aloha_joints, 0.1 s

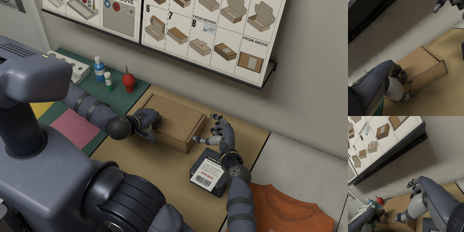R joints 4 48 -23 106 112 -16 4, 522 -164 173, 18 94 -29, 98 -14 15, 58, tips 15 -3 124, 15 96 125, 6 44 74, -10 40 66, -21 39 59. L joints 65 24 -104 111 7 -83 106, 498 14 74, 25 -7 -97, -97 -2 -25, 24, tips 14 -19 125, 15 -73 125, 6 -43 74, -10 -40 66, -21 -39 59. Torso joints 748. Base. Camera -189 -482 1135, 56 34 -76, 50 -87 -2
[1.139, 0.412, -1.818, 1.934, 0.126, -1.442, 1.844, 0.25, 0.014, -0.019, 0.125, 0.015, -0.073, 0.125, 0.006, -0.043, 0.074, -0.010, -0.040, 0.066, -0.021, -0.039, 0.059, 0.070, 0.840, -0.402, 1.851, 1.958, -0.284, 0.074, 0.61, 0.015, -0.003, 0.124, 0.015, 0.096, 0.125, 0.006, 0.044, 0.074, -0.010, 0.040, 0.066, -0.021, 0.039, 0.059, 0.748, 0.000, 0.000, 0.000]

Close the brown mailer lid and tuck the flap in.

[1.143, 0.415, -1.814, 1.937, 0.134, -1.442, 1.839, 0.24, 0.014, -0.020, 0.124, 0.015, -0.073, 0.126, 0.006, -0.044, 0.074, -0.010, -0.040, 0.065, -0.021, -0.039, 0.059, 0.071, 0.840, -0.402, 1.851, 1.958, -0.284, 0.074, 0.60, 0.015, -0.002, 0.124, 0.015, 0.096, 0.126, 0.006, 0.044, 0.074, -0.010, 0.041, 0.066, -0.021, 0.039, 0.059, 0.748, 0.000, 0.000, 0.000]
